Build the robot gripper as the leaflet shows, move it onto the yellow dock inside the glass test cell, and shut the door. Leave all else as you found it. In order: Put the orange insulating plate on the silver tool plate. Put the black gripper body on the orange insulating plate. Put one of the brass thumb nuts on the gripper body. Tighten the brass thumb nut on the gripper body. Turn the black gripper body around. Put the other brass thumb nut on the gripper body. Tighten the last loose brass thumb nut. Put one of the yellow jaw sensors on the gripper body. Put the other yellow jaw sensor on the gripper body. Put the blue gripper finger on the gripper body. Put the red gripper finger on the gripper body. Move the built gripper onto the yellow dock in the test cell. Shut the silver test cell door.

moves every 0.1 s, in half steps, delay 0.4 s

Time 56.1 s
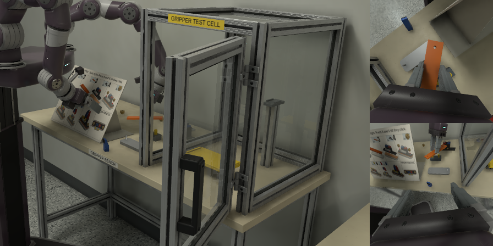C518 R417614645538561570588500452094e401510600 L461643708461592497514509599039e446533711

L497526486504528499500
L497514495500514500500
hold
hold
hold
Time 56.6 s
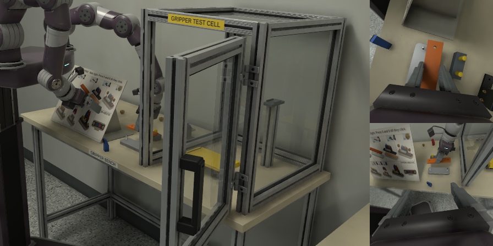C518 R417614645538561570588500452094e401510600 L460653701468590528566501575039e443543695

hold
hold
L497498503
hold
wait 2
L493500495
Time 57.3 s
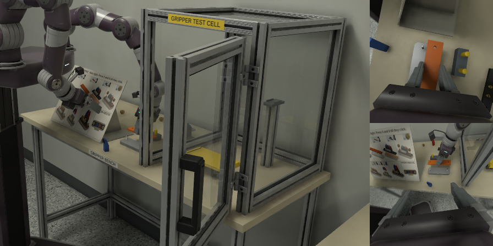C518 R417614645538561570588500452094e401510600 L460655700469591529569501572039e443543695

L485502489502500498500
L480504482
L477504480500500498500
L478506482
L483506485
L490508490
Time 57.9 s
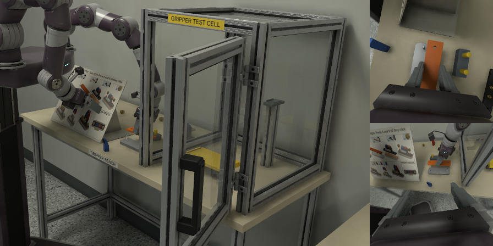C518 R417614645538561570588500452094e401510600 L458655699470591530569500572039e442543693

L493506495
L496504499
hold
L498500500
L498504500
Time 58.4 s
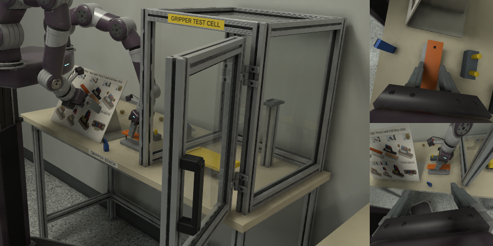C518 R417614645538561570588500452094e401510600 L454657695470591529569499572039e441544690

L498506500
L498508500
L498506500
L498506500
hold
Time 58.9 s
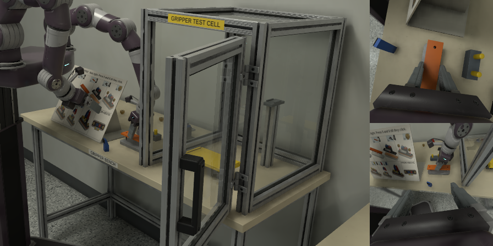C518 R417614645538561570588500452094e401510600 L454659695470591529569500573039e441545690

hold
hold
L498504502
L498510502
L498516502
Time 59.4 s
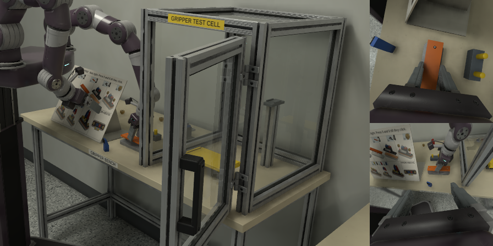C518 R417614645538561570588500452094e401510600 L454660694470591529569500573039e441547690

L498516500500500498500
L498512500
L498508500
hold
hold
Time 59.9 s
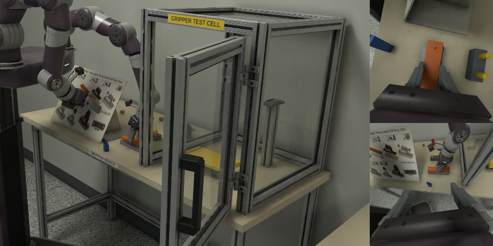C518 R417614645538561570588500452094e401510600 L454664695470591529569499573039e441550690

hold
L498500500500500500511
hold
hold
hold
L498488502
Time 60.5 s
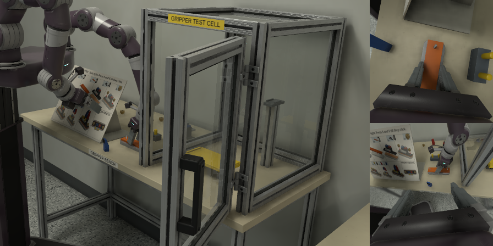C518 R417614645538561570588500452094e401510600 L454665695470591529569499573040e441551690

L498474502
L498458502
L498450500
L498458500
L498476500
hold
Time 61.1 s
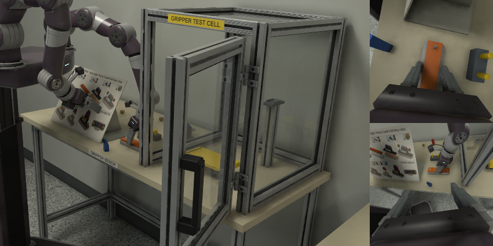C518 R417614645538561570588500452094e401510600 L454662695470591529569499573050e441546690

hold
hold
hold
R518518488500500500482 L514490526504514499534
R540540475500498500500 L532482552510532498500
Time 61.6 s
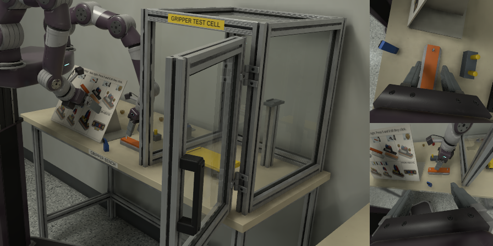C518 R417614645538561570588500452094e401510600 L454655695470591529569499573050e441541690

R558558463498496500500 L549476573515546495500
R568568455498496500500 L561472585519556494500
R573574451498496500500 L575470592522566495500
R571574452 L583470591524572497500
R564564457498498498500 L592472585526578496500
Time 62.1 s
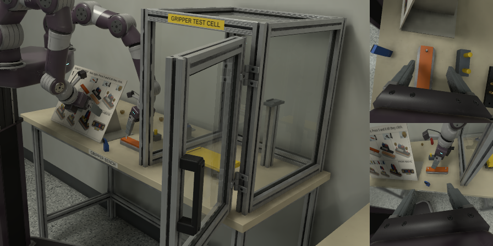C518 R422619642537560571588500453076e405517598 L458653701476590537579496562084e441539692

R550550465 L596474574526582498500
R528528480496500499500 L595478559527582500500
L594480545527582500500
L584490529525580501500
L575496517523574501500
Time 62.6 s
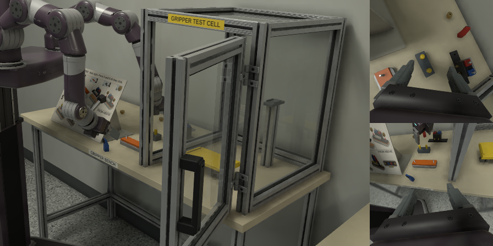C518 R440637630534561572590501457076e412534593 L479646724509581558599487503084e443538700

L563504507521564502500
L547506502516552501500e507522521
L526504498508530500500e505514513
L508500500502512500500e501506506
L498500500e500504502
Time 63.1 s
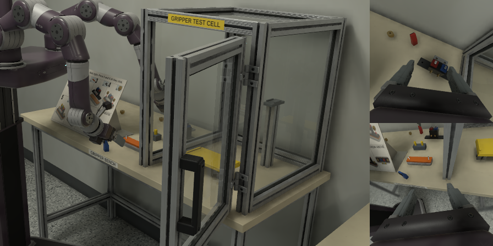C518 R442640628534562571590500457076e412535593 L501643733547569555578496438084e443542707

Le502504500
hold
hold
L498498500
hold
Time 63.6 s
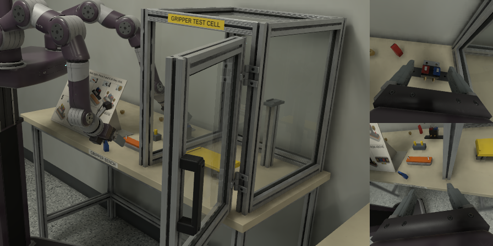C518 R442640628534562571590500457076e412535593 L506644733556566549565500424084e444543709

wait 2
L502514502
L505532503
R498498502 L507546505
L510550506
L510548508
L508540509
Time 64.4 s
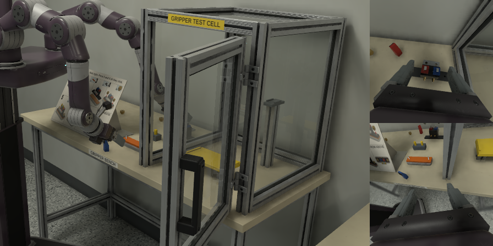C518 R442640628534562571590500457076e412535593 L507648733556566549566501424084e444547709

L506528507
L505518505
L500510502
hold
L498498500
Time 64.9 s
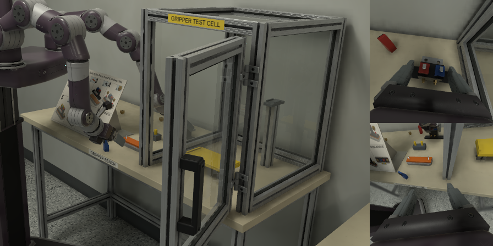C518 R442640628534562571590500457076e412535593 L510659735556567549566501425084e444560710

L498496500500500498460
L498498500500500500460
L498498500500500500460
R498498500 L498498500500500500490
L498498500502500500490
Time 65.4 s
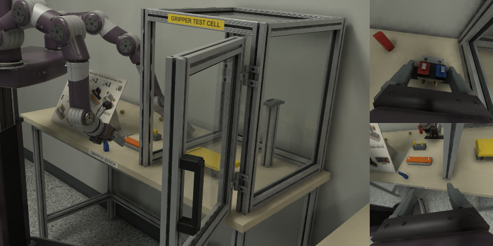C518 R442640628534562571590500457076e412535593 L510661735556566549566500424075e444561711

L498498500502500500490
hold
hold
hold
hold
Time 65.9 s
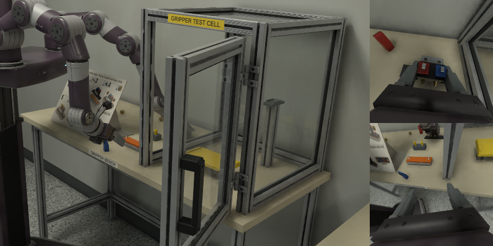C518 R442639628534562571590500457076e412535593 L510661735557566549566500424064e444562710

R498498500 L496484501
L491466498
L483448487
L466436475500498500500
L448434460
L434438449500496500500
L419448438500494500500
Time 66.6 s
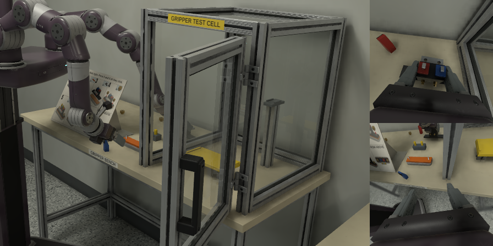C518 R442640629534562571590500457076e412535593 L508656734557566549565500424064e444555709

L412458431502494500500
L407470428502494500500
L404478426
L404486426500494500500
L405492428500494500500
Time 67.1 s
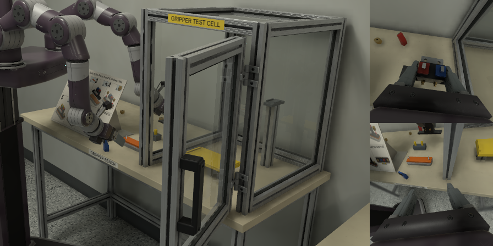C518 R442639628534562571590500457076e412535593 L491642720555566551568500426064e439538697

L405504428500494500500
L407514430500496500500
L422524441500496500500
L437530454
L456530468500498500500
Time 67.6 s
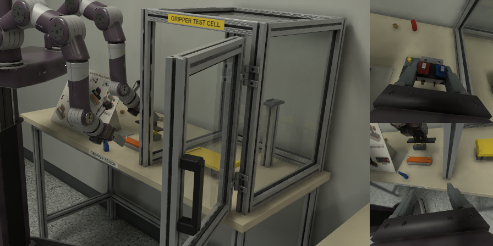C518 R442639628534562571590500457076e412535593 L467640701553566553571500429064e425533677

L473524481
L486514493
hold
L498498500
hold
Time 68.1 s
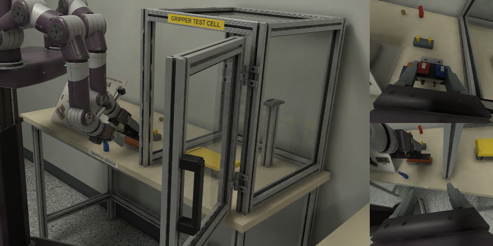C518 R442639628534562571590500457076e412535593 L453647689552566555572501431064e415541665

L498496502
L504496509502498498500
L510498516503498495500
L512500520503498495500
L513500522505500495500
L513500522505500495500
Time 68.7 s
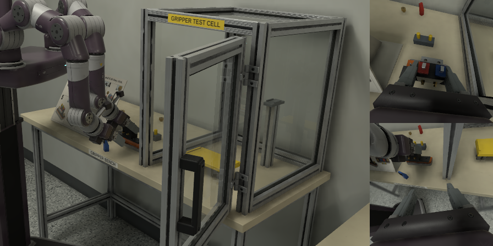C518 R442639628534562571590500457076e412535593 L452648689552566555573500431064e415541665

L512502518503498495500
L507502513
L504502509502500498500
hold
hold
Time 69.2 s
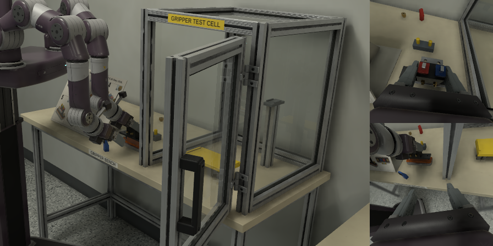C518 R442639628534562571590500457076e412535593 L456649694553562558574500432064e418545667

hold
L498500502
L498502502
L498504502
L498506502
L498506502
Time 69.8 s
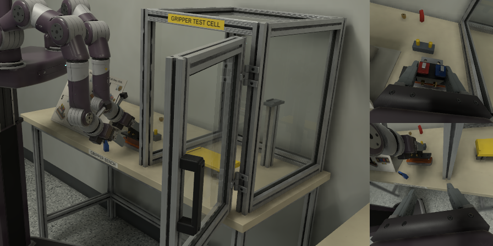C518 R442639628534562571590500457076e412535593 L457649695554561558574500432064e418546668

L498504502
L498504500
L498504500
hold
hold
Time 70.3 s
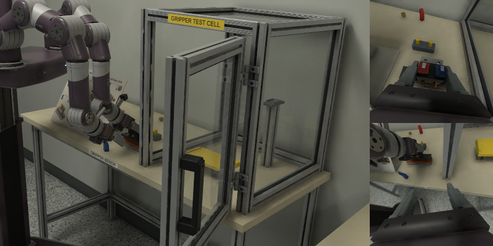C518 R442639628534562571590500457076e412535593 L457652696554561558574500432064e419548668

hold
L497500503
L497506503
L498508502
L498506500500502500500
L498502498500510500500e503502495
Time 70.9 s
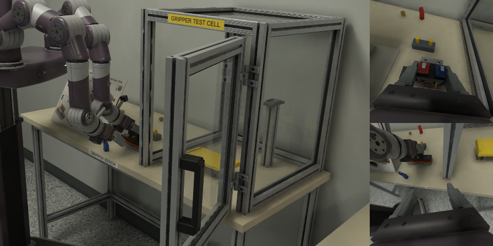C518 R442639628534562571590500457076e412535593 L457653696554561558574500432064e419549668

L498498498498518500500
L499498496497524503500
L499500494497528505500
L498500492497532505500
L498498492497534505500
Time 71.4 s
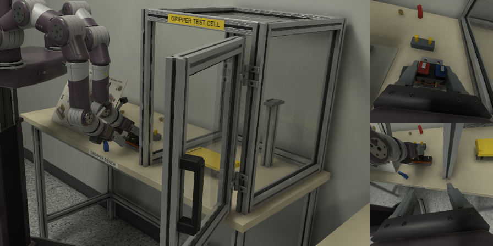C518 R442639628534562571590500457076e412535593 L457655695557561555569500428064e419551667

L500498490497536505500
L497500488499536504500
L497500484498534502500
Re498500500 L497500484498534502500e492498530
L498500482498534502500e483496545
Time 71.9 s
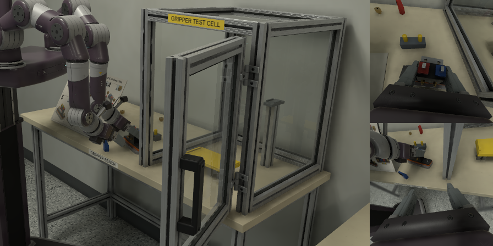C518 R442639628534562571590500457076e412535593 L457655693568565535546500411064e418548671

Re498500500 L496498482498536502500e480496547
L494498481500536502500e481498545
L494498481500534500500e485500542
L493498479500534500500e488500539
L493498477500534500500e493500534
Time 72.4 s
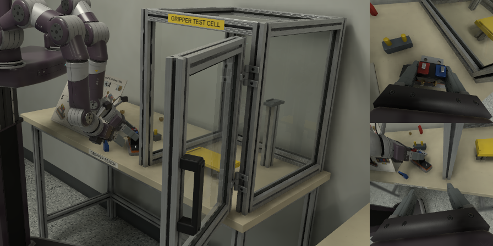C518 R442639628534562571590500457076e412535593 L457655688574566512516500401064e415548679

L495498477500528500500e497500525
L493498479500524500500e500500518
L494498481500518500500e500500510
L495498485500512500500
hold
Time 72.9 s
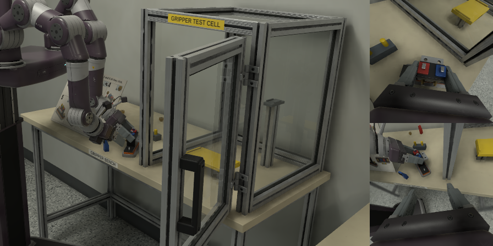C518 R442639628534562571590500457076e412535593 L456655682574566490486500401064e412548688

hold
hold
L500500500500500500513
hold
hold
hold
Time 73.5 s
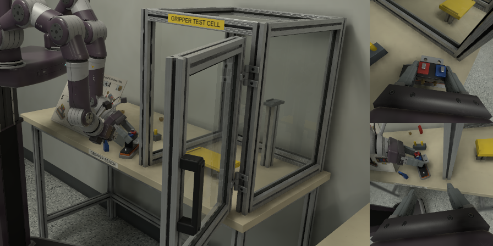C518 R442639628534562571590500457076e412535593 L455655679573566483477500403064e412548689

L497490503500500502500
L497476503
L498460502501500504500
L498446502501500506500
L498440500501500506500
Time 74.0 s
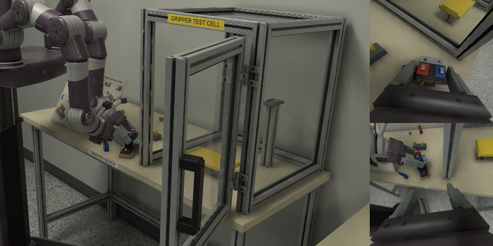C518 R442639628534562571590500457076e412535593 L455655679573567483477500403077e412547689

L498442500501500504500
L500456500
L500478502500500502500
hold
hold
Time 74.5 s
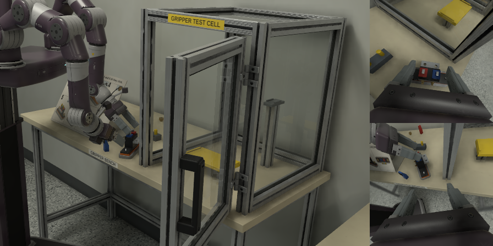C518 R442639628534562571590500457076e412535593 L455642679570570483477500403077e411532690

hold
L498498500
L503498503500496500463
L521492522498480502500
L542486544499464506500
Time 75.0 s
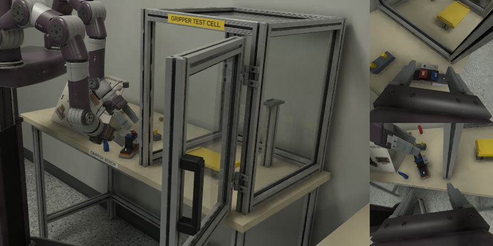C518 R442639628534562571590500457076e412535593 L455639679569571484477500403077e411529691

L563482566500446508500
L575480580501434512500
L574478586499426515500
L565478584497426515500
L555480582495426515500
